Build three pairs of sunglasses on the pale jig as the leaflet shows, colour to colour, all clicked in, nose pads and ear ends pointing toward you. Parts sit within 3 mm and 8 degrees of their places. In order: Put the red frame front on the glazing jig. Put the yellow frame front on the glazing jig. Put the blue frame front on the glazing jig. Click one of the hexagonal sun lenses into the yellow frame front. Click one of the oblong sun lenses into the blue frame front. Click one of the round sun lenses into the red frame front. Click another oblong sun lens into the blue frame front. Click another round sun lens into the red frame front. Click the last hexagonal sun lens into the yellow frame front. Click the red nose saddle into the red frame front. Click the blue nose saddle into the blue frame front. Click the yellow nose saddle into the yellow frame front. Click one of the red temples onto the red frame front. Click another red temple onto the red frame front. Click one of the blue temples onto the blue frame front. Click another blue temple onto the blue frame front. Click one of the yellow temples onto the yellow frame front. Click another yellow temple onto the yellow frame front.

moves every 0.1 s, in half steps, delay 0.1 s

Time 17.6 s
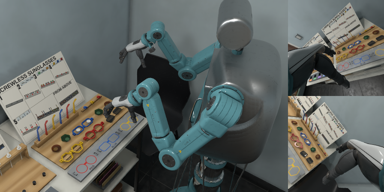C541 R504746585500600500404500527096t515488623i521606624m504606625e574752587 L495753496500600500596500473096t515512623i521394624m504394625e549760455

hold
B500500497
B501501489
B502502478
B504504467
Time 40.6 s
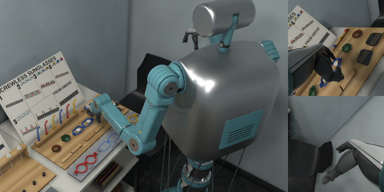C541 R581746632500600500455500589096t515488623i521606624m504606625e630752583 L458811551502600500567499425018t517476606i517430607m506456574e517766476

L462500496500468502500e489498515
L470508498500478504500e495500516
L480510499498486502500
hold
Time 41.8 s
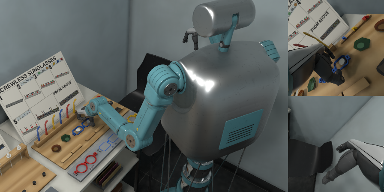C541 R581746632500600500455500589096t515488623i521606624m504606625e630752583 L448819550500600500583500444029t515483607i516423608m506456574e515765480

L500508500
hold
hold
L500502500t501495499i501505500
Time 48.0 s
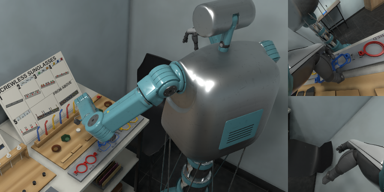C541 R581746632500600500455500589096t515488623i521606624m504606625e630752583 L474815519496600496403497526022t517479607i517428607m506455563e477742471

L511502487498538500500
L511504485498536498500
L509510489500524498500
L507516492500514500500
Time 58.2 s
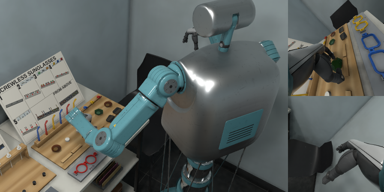C541 R581746632500600500455500589096t515488623i521606624m504606625e630752583 L456814532500600500488500401023t516480607i516427608m506456565e487744453

L603500538502496498500
L605500538502496496500
L603500538
L603502538500496498500
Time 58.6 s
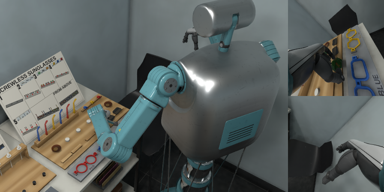C541 R581746632500600500455500589096t515488623i521606624m504606625e630752583 L478814540502600501491501400023t516480607i516427608m506456565e494748450

L594502534500496498500
L582504531502496498500
L555512521
L531518510
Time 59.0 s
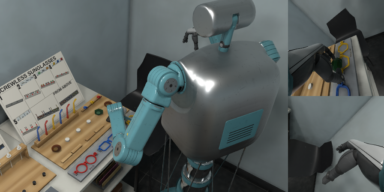C541 R581746632500600500455500589096t515488623i521606624m504606625e630752583 L497814547503600502493502400023t516480607i516427608m506456565e504755453

L512514503
hold
hold
L500506500
L500510502
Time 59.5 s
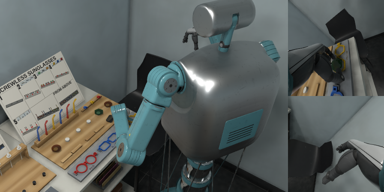C541 R581746632500600500455500589096t515488623i521606624m504606625e630752583 L499817548503600502493502400023t516480607i516427608m506456565e507757454

L500512502
L500510500
L500506500500498498500
hold
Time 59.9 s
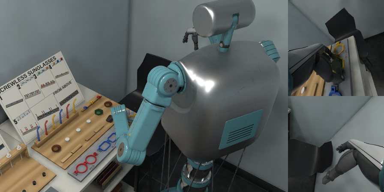C541 R581746632500600500455500589096t515488623i521606624m504606625e630752583 L499819548503600502493502400023t516480607i516427608m506456565e508758455

hold
Lt500497499i501504499m500499499
Lt500499500i500501500m500499500
Lt500501500i500499500m500501500
Lt500502500i500498500m500501501
Lt499503500i500497500
Lt498503500i499497500
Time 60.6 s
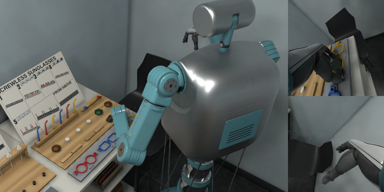C541 R581746632500600500455500589096t515488623i521606624m504606625e630752583 L499819548504600502494502400024t516481607i517426608m506457565e508758455

Lt498504501i499496500
Lt499504501
Lt501504501
L500500500t501501500m500500502
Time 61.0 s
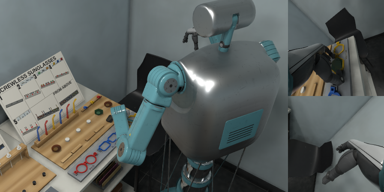C541 R581746632500600500455500589096t515488623i521606624m504606625e630752583 L499819548504600502494502400030t515484607i516422608m506457566e508758455

L502496500
L500492500
L500492500t500499500m500500504
L500492500m500500505
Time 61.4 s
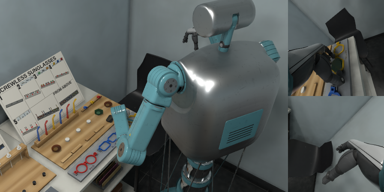C541 R581746632500600500455500589096t515488623i521606624m504606625e630752583 L499818548504600502494502400031t516485607i516421608m506457567e508758455

L500492496m500500505
L499494486
L498496474m500500502
L498500470
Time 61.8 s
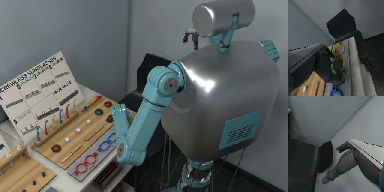C541 R581746632500600500455500589096t515488623i521606624m504606625e630752583 L499817547504600502494502400031t515485607i516421608m506457573e507757453

L498504472
L499508482
L500510492
L498510500e508504503
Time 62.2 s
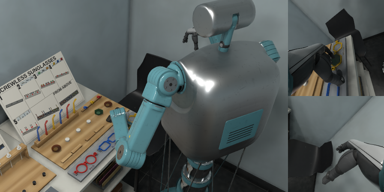C541 R581746632500600500455500589096t515488623i521606624m504606625e630752583 L499817541504600502494502400031t515485607i516421608m506457574e507754448

L500510500
L500506500
L500506500
L500506500
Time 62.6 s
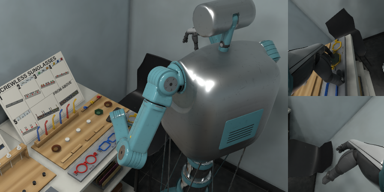C541 R581746632500600500455500589096t515488623i521606624m504606625e630752583 L499819541504600502494502400030t515485607i516422607m506457574e508755449

L500504500
L500494498
L500482498
L500474500
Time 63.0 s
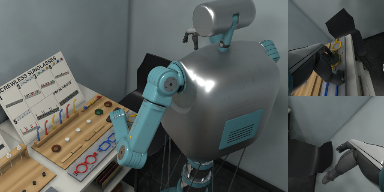C541 R581746632500600500455500589096t515488623i521606624m504606625e630752583 L499819541504600502494502400030t515485607i516422608m506457574e508755449

L500472500
L500482500
hold
L500500500
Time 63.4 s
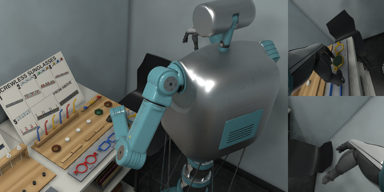C541 R581746632500600500455500589096t515488623i521606624m504606625e630752583 L499814541504600502494502400031t515485607i516421608m506457574e507754448

hold
L500500502500498500500t501498499i501503500
L495498514498488500500t500499500i500501500
L490498529498474502500t500497500i500503499m500500498
L488496537500466502500t500497500i500503500m500499500
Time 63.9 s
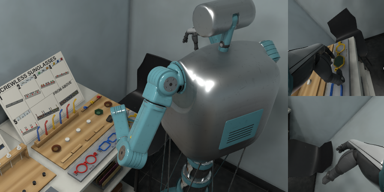C541 R581746632500600500455500589096t515488623i521606624m504606625e630752583 L498813543504600501500501400028t516483607i516423608m506457574e509755449

L488496537500464500500t500498499i500503499
L488496537498464500500t501499499i500501500m500500501
L488496537498464502500
L488496539498466502500
